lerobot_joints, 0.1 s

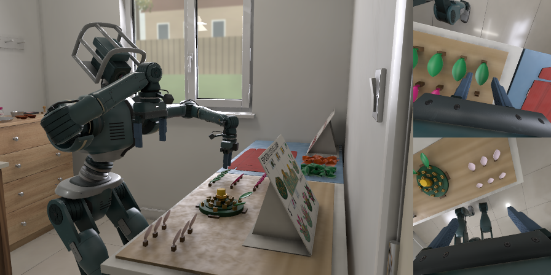R joints 99 44 -66 112 -71 115 -106, 377 -178 295, 0 0 -100, 0 -100 0, 110. L joints 101 91 -109 110 -91 86 -152, 335 458 70, -8 0 -100, -15 99 1, 43. Torso joints 328. Base. Camera 1065 -1068 496, -48 86 -17, 88 48 0
{"right_j1.pos": 99.1, "right_j2.pos": 43.7, "right_j3.pos": -65.8, "right_j4.pos": 111.5, "right_j5.pos": -71.2, "right_j6.pos": 115.3, "right_j7.pos": -106.4, "right_grip.pos": 100, "left_j1.pos": 100.5, "left_j2.pos": 91.0, "left_j3.pos": -109.0, "left_j4.pos": 110.3, "left_j5.pos": -91.4, "left_j6.pos": 86.2, "left_j7.pos": -152.2, "left_grip.pos": 39, "t1.pos": 328.4, "forward.pos": 0.0, "left.pos": 0.0, "turn_left.pos": 0.0}

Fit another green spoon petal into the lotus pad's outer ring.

{"right_j1.pos": 99.1, "right_j2.pos": 43.6, "right_j3.pos": -65.8, "right_j4.pos": 111.5, "right_j5.pos": -71.2, "right_j6.pos": 115.3, "right_j7.pos": -106.4, "right_grip.pos": 100, "left_j1.pos": 98.9, "left_j2.pos": 90.7, "left_j3.pos": -109.9, "left_j4.pos": 110.1, "left_j5.pos": -92.2, "left_j6.pos": 83.7, "left_j7.pos": -151.6, "left_grip.pos": 39, "t1.pos": 328.4, "forward.pos": -0.1, "left.pos": 0.1, "turn_left.pos": 0.0}
